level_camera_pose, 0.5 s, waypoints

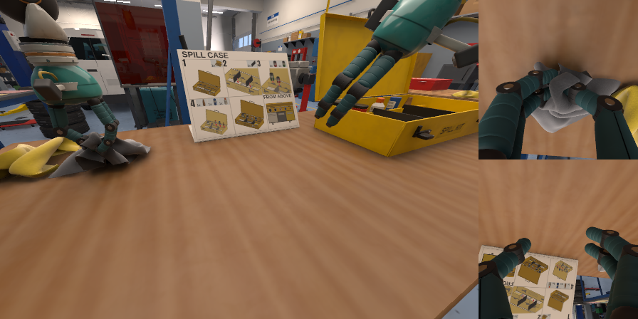R 173 62 285, -30 91 30, -71 0 -71, 70, tips 0 -44 146, 12 43 147, -12 43 147. L -304 144 314, 2 100 1, -92 2 -39, 0, tips 0 9 144, 12 -8 145, -12 -6 145. Base. Head 0 30. Camera 1065, 0 50 87, 100 0 0
R543516321470591530429500429070t500500500i500500500m500500500 L424536329502600501408502461000t500500500i500500500m500500500 B500500500 E500500

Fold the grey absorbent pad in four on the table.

R541515322460587530436498423070 L429523329502599511402504481000t500490495i500509496m500506497
